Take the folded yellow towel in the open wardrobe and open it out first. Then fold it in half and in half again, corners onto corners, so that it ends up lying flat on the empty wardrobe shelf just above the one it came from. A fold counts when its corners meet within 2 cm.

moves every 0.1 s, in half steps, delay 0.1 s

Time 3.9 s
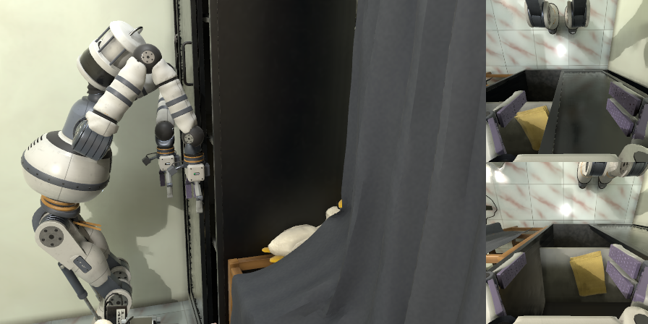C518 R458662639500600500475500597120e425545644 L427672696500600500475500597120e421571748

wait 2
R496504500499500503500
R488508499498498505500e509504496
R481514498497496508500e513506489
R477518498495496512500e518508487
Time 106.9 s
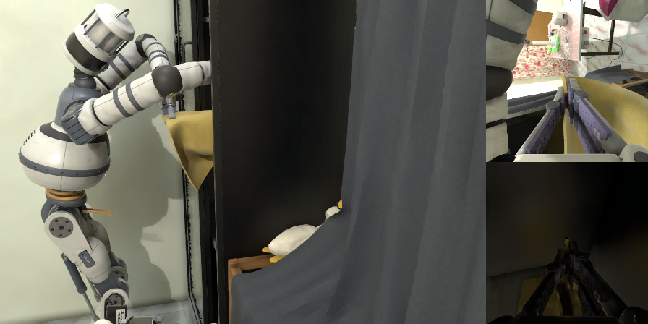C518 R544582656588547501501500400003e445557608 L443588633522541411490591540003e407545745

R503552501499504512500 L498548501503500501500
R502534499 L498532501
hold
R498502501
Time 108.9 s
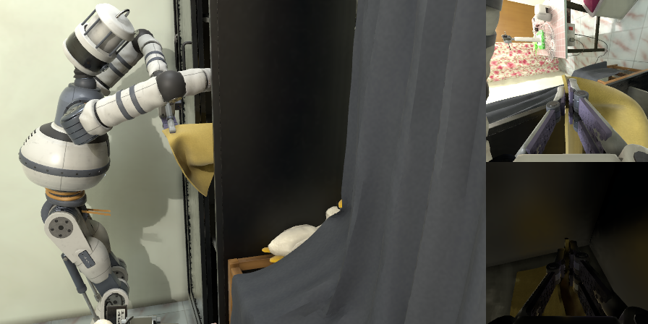C518 R545592656585553499499500400003e446560610 L443597633525555420487583554003e404537735

L498496496538488501500e448456428
L497496495540490500500
L500498496536490500500
L498498496524494499500e482492460
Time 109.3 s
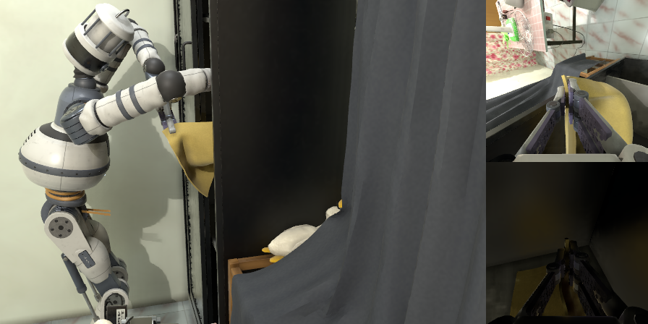C518 R544592656585553499499500400003e446560610 L442596632529574439482567572003e394528721

hold
hold
L500500500
hold
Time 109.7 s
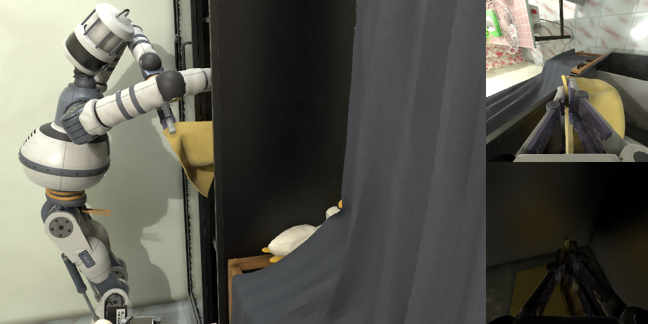C518 R544592656585553499499500400003e446560610 L442596632531579448480559578003e392527716

hold
hold
R498470510501496493500 L497470513496500500500
R493442521502490486500 L496440527489502501500e502496562
R491424531501486479500 L494424537487504502500
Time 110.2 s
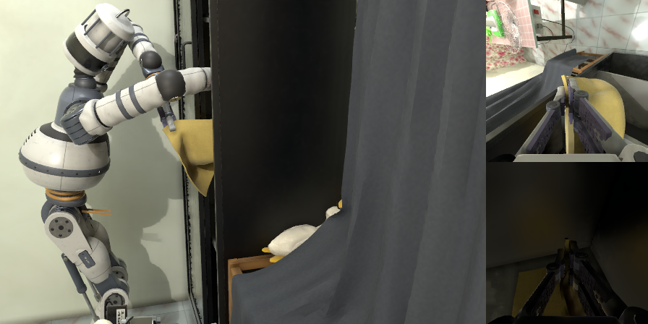C518 R544589657586551501501500400003e446560610 L442593633531578446481561577003e391527718

R491430536503486479500e490484489 L495430538486504503500
R493436535503486479500e492490488 L495434538487504502500
R491440536503484479500 L494438541487504502500
R490444543503484479500 L491440545
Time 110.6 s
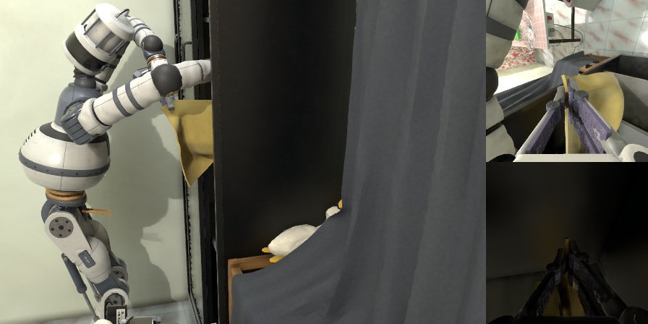C518 R542575664592539510510500401003e444556608 L441579641529573438482568571003e391527733

R490448547504484478500 L492442547494502501500
R489452550504482478500 L490444547495502503500
R490454552504482478500 L491448549495504503500e497518557
R488460553505482479500 L489452550495504503500e504524558
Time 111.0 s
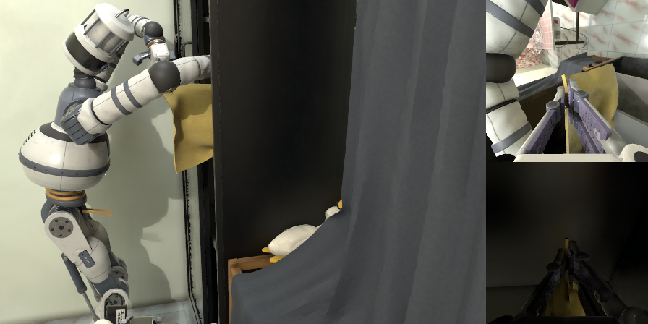C518 R540565673595525521521501402003e443553608 L439567650528570434482571568003e387527744

R490466552505482479500 L491456549495504503500
R491468549505482479500 L489462546
R491476545504484482500e509512509 L489470541497502504500
R492478542504488487500e507512510 L488472539499504503500
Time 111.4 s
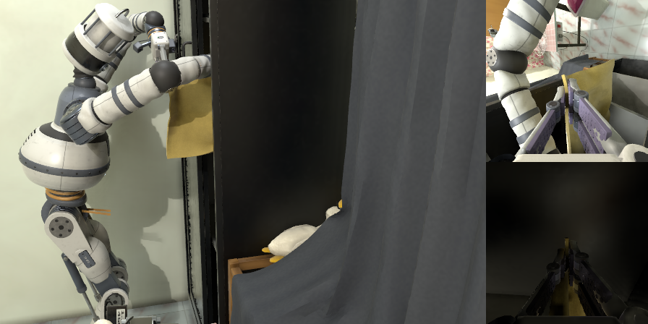C518 R537558683594512532532501405003e443553610 L437559660525569432483573567003e387531754

R494480541505490488500e510514515 L489472537
R495480538505490488500 L489474537501502502500
R496484538504490489500 L488478535502502504500
R497486535503490487500 L489482532
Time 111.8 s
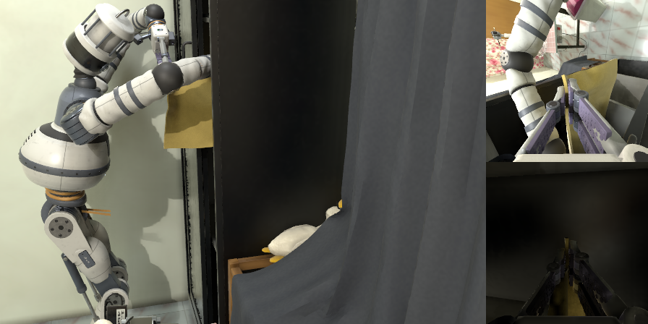C518 R535554691592505539539501408003e444555612 L436554668523569432483572567003e384532759

R496492533503490487500 L490486530500504504500
R499496521 L491492518
R504500507504496494500
L495498498500500500500
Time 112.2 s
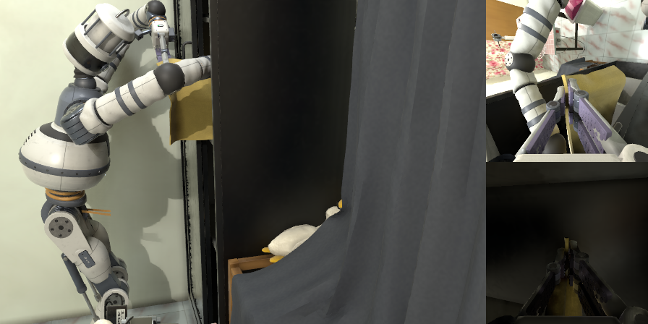C518 R533552697590500544544500410003e445556615 L435552673521570431482572567003e383534763

hold
L496500497
hold
hold
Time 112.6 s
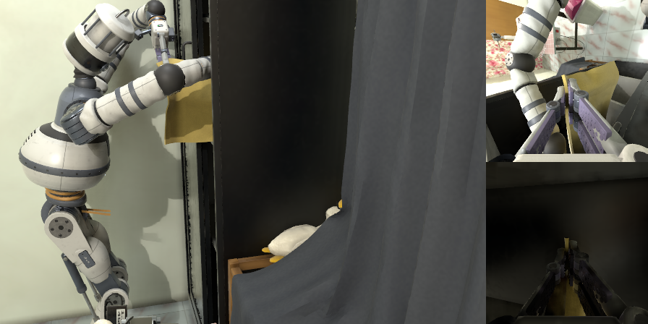C518 R533552697590500544544501410003e445556614 L435552673521570432482572567003e382534763

hold
hold
hold
hold
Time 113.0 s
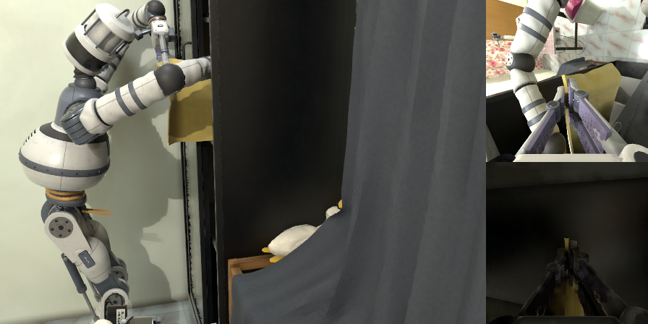C518 R533552697590500544544501410003e445556614 L435552673521570432482572567003e383534763

hold
hold
hold
hold
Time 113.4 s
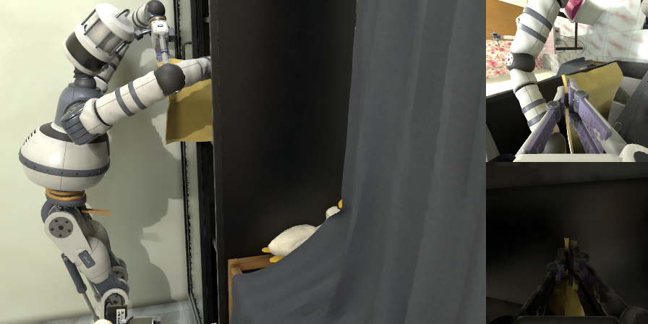C518 R533552697590500544544501410003e445556614 L435552673521570432482572567003e383534763

hold
hold
hold
hold
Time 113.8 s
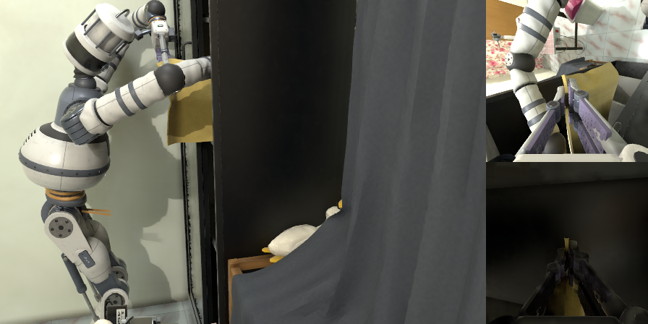C518 R533552697590500544544501410003e445556614 L435552673521570432482572567003e383534763

hold
hold
hold
hold
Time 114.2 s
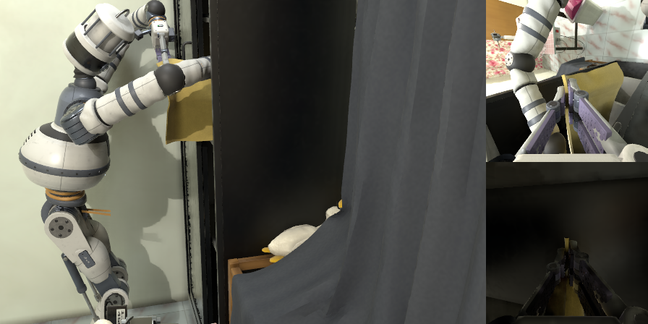C518 R533552697590500544544501410003e445556614 L435552673521570432482572567003e383534763

hold
hold
hold
hold
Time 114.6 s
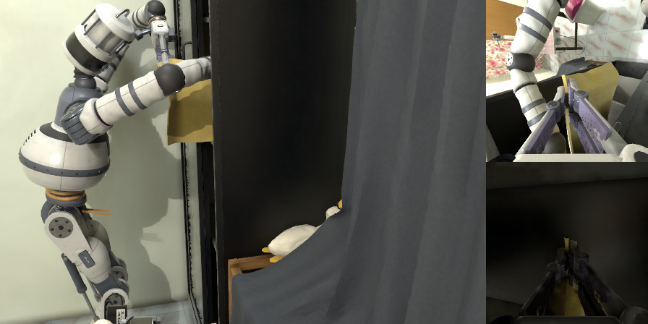C518 R533552697590500544544501410003e445556614 L435552673521570432482572567003e383534763

hold
hold
hold
hold
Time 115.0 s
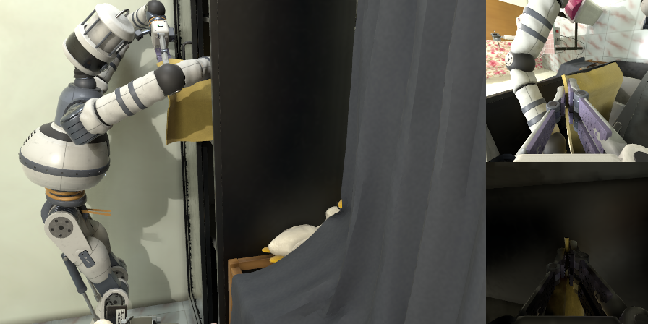C518 R533552697590500544544501410003e445556614 L435552673521570432482572567003e383534763

hold
hold
hold
hold
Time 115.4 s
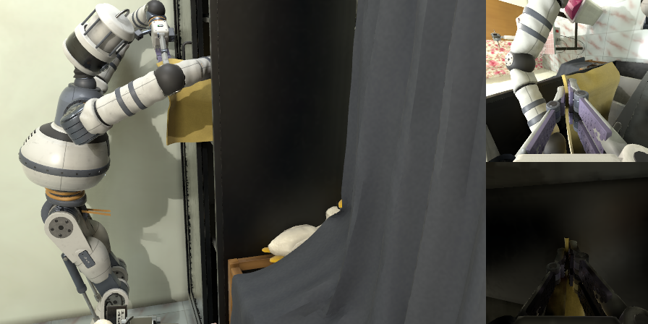C518 R533552697590500544544501410003e445556614 L435552673521570432482572567003e383534763

hold
hold
hold
hold
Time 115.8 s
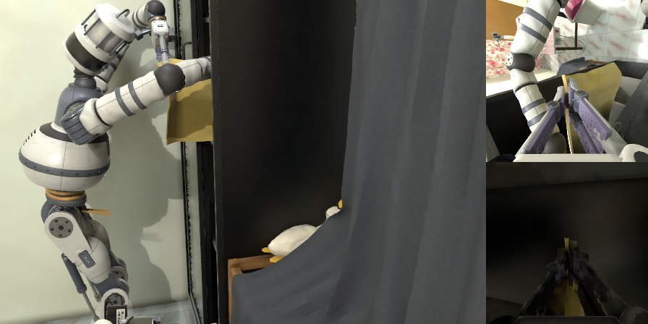C518 R533552697590500544544501410003e445556614 L435552673521570432482572567003e383534763

hold
hold
hold
hold
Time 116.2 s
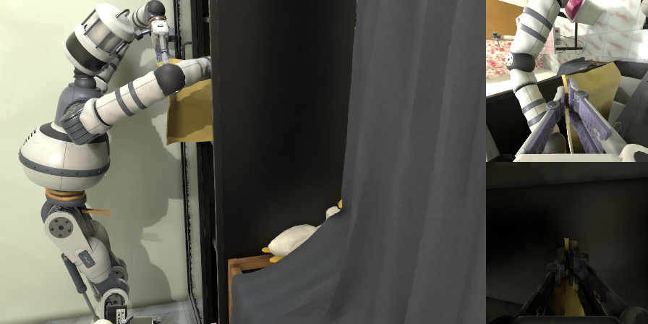C518 R533552697590500544544501410003e445556614 L435552673521570432482572567003e383534763

hold
hold
R514510470496506502500 L501504470493502499500
R522520445495510507500 L508510445487504497500
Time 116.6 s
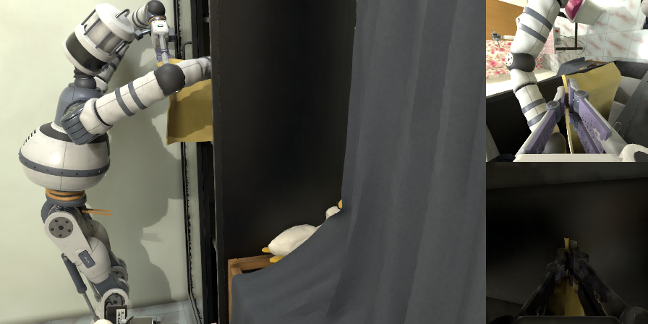C518 R533552697590500544544501410003e445556614 L435552673522569431482572567003e383534763

R525530429493512513500e496502464 L512518429485504496500
R525536429493514513500e497500472 L513524433485502496500
R523540435491518518500e496496484 L513534437487500497500
R523546439491520522500e496496493 L513546440492500497500
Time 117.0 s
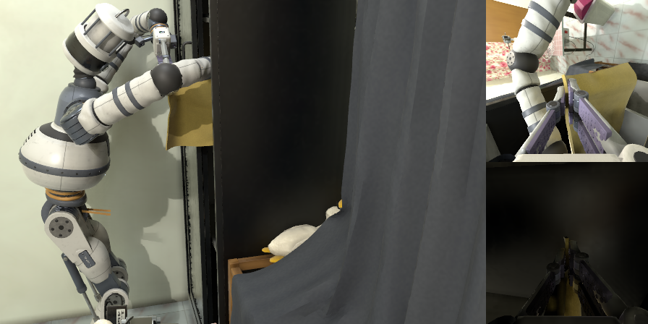C518 R537558684593510536537500407003e444555609 L438556660522563425485578561003e387534758

R522546442493520521500e498494501 L509552442
R521550443494522523500e496496502 L509558446498498496500
R518554446494522523500 L509560451501496497500
R515552450495520521500 L509556455504496498500
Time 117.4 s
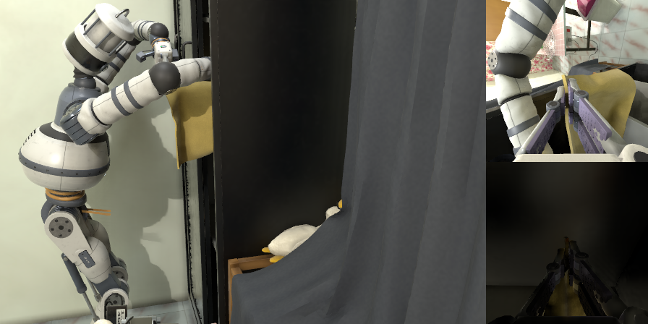C518 R541567673594526524524500403003e443554608 L440566650523561424486579560003e392534752

R513554455496520520500 L508556458504496500500
R513554458496520520500 L509558460506496499500e519500457
R513554462496516520500 L507560465508496498500e515498454
R511554468497514517500 L506560468510496497500e508492449
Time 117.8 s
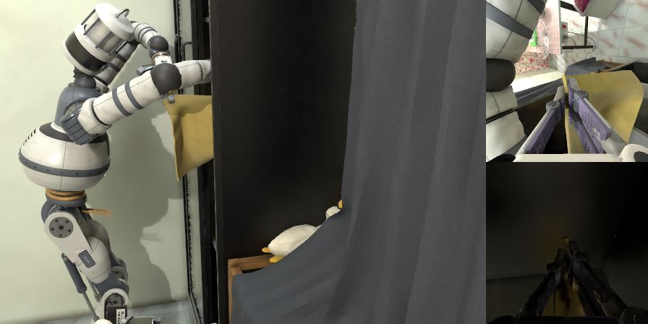C518 R543577664592538511512500401003e444555609 L442577641525564428484576563003e396532743

R508548471499512516500 L505558470510494497500
R507548474499510516500 L504560473513494498500
R507550479499508516500 L504562476514494497500
R507544483498508514500 L504558480514494497500
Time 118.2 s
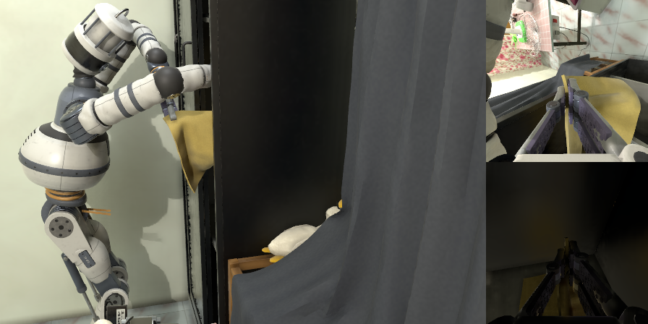C518 R545587659587549505505500400003e445558610 L443589636528569434483572568003e397531733

R504528489 L503540487
hold
hold
hold
